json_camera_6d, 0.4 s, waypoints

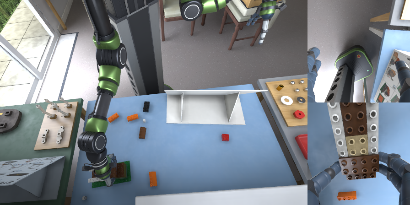R -186 308 746, 10 49 87, -15 -86 50, 57, tips 0 -36 145, 12 38 147, -12 38 147. L 520 -362 841, 10 50 86, 4 86 -51, 126, tips 0 75 145, 12 -74 147, -12 -74 147. Base. Camera 863, -10 -50 -86
{"right": {"position": [-0.186, 0.308, 0.746], "rotation": [-0.984, 0.180, 0.008, -0.152, -0.855, 0.496], "gripper": 0.057, "thumb": [0.000, -0.036, 0.145], "index": [0.012, 0.038, 0.147], "middle": [-0.012, 0.038, 0.147]}, "left": {"position": [0.520, -0.362, 0.841], "rotation": [0.994, -0.082, -0.068, 0.036, 0.859, -0.510], "gripper": 0.126, "thumb": [0.000, 0.075, 0.145], "index": [0.012, -0.074, 0.147], "middle": [-0.012, -0.074, 0.147]}, "base": [0.000, 0.000, 0.000]}

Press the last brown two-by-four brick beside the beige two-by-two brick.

{"right": {"position": [-0.184, 0.312, 0.750], "rotation": [-0.984, 0.179, 0.008, -0.152, -0.854, 0.497], "gripper": 0.043, "thumb": [0.000, -0.008, 0.137], "index": [0.012, 0.012, 0.141], "middle": [-0.012, 0.012, 0.141]}, "left": {"position": [0.520, -0.361, 0.841], "rotation": [0.994, -0.082, -0.068, 0.036, 0.859, -0.511], "gripper": 0.126, "thumb": [0.000, 0.075, 0.145], "index": [0.012, -0.074, 0.147], "middle": [-0.012, -0.074, 0.147]}, "base": [0.000, 0.000, 0.000]}
